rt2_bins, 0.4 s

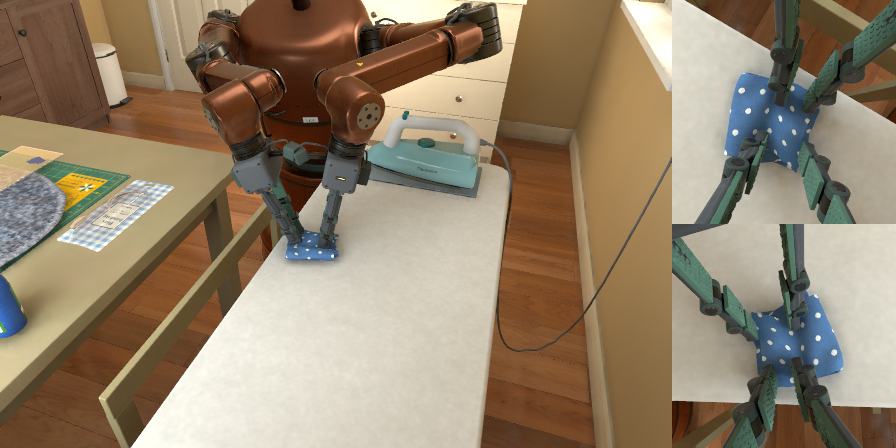R 789 232 727, -8 37 -93, 97 26 2, 19. L 771 295 726, 5 -19 -98, -97 -26 0, 39. Camera 1494 565 1302, -77 -27 -59, -33 94 0

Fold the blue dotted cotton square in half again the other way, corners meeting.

0 128 128 128 128 128 128 219 127 128 128 128 128 128 182
